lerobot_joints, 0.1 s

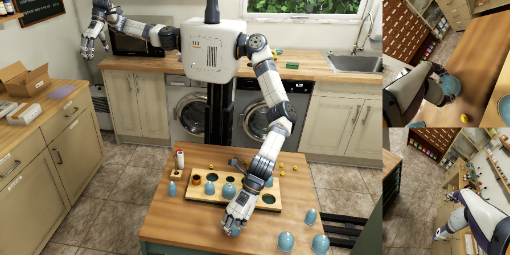R joints 73 101 -37 124 -83 85 -153, 379 -420 433, 0 0 -100, 100 0 0, 96, tips 15 -12 123, 21 106 124, 4 106 125, -13 107 122, -28 104 102. L joints 45 33 -34 56 57 -53 -19, 702 344 35, 0 0 -100, -94 33 0, 49, tips 15 -15 124, 24 -79 125, 6 -78 125, -10 -40 63, -21 -39 57. Torso joints 840. Base. Camera 1286 469 818, -75 -36 -55, -42 91 -2
{"right_j1.pos": 73.0, "right_j2.pos": 100.9, "right_j3.pos": -36.7, "right_j4.pos": 123.6, "right_j5.pos": -82.7, "right_j6.pos": 85.0, "right_j7.pos": -153.2, "right_grip.pos": 100, "right_thumb_x.pos": 15.0, "right_thumb_y.pos": -12.0, "right_thumb_z.pos": 123.1, "right_index_x.pos": 21.1, "right_index_y.pos": 105.7, "right_index_z.pos": 124.2, "right_middle_x.pos": 4.0, "right_middle_y.pos": 106.2, "right_middle_z.pos": 125.3, "right_ring_x.pos": -12.5, "right_ring_y.pos": 106.7, "right_ring_z.pos": 121.6, "right_little_x.pos": -28.1, "right_little_y.pos": 104.4, "right_little_z.pos": 102.2, "left_j1.pos": 45.5, "left_j2.pos": 33.5, "left_j3.pos": -33.9, "left_j4.pos": 55.8, "left_j5.pos": 57.2, "left_j6.pos": -53.3, "left_j7.pos": -19.0, "left_grip.pos": 51, "left_thumb_x.pos": 15.2, "left_thumb_y.pos": -14.6, "left_thumb_z.pos": 124.2, "left_index_x.pos": 24.1, "left_index_y.pos": -79.4, "left_index_z.pos": 125.5, "left_middle_x.pos": 6.3, "left_middle_y.pos": -78.5, "left_middle_z.pos": 125.5, "left_ring_x.pos": -10.0, "left_ring_y.pos": -40.1, "left_ring_z.pos": 63.0, "left_little_x.pos": -21.0, "left_little_y.pos": -39.2, "left_little_z.pos": 56.6, "t1.pos": 840.4, "forward.pos": 0.0, "left.pos": 0.0, "turn_left.pos": 0.0}

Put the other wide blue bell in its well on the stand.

{"right_j1.pos": 73.1, "right_j2.pos": 101.0, "right_j3.pos": -36.7, "right_j4.pos": 123.7, "right_j5.pos": -82.6, "right_j6.pos": 85.0, "right_j7.pos": -153.2, "right_grip.pos": 100, "right_thumb_x.pos": 14.9, "right_thumb_y.pos": -11.9, "right_thumb_z.pos": 123.1, "right_index_x.pos": 21.1, "right_index_y.pos": 105.6, "right_index_z.pos": 124.3, "right_middle_x.pos": 3.9, "right_middle_y.pos": 106.2, "right_middle_z.pos": 125.3, "right_ring_x.pos": -12.6, "right_ring_y.pos": 106.7, "right_ring_z.pos": 121.6, "right_little_x.pos": -28.1, "right_little_y.pos": 104.4, "right_little_z.pos": 102.2, "left_j1.pos": 44.8, "left_j2.pos": 37.0, "left_j3.pos": -33.2, "left_j4.pos": 64.2, "left_j5.pos": 56.3, "left_j6.pos": -57.9, "left_j7.pos": -13.7, "left_grip.pos": 36, "left_thumb_x.pos": 17.1, "left_thumb_y.pos": -45.8, "left_thumb_z.pos": 116.4, "left_index_x.pos": 22.3, "left_index_y.pos": -61.5, "left_index_z.pos": 122.5, "left_middle_x.pos": 6.1, "left_middle_y.pos": -60.5, "left_middle_z.pos": 120.5, "left_ring_x.pos": -10.0, "left_ring_y.pos": -40.3, "left_ring_z.pos": 60.8, "left_little_x.pos": -20.6, "left_little_y.pos": -39.7, "left_little_z.pos": 54.6, "t1.pos": 840.4, "forward.pos": -0.1, "left.pos": 0.1, "turn_left.pos": 0.0}
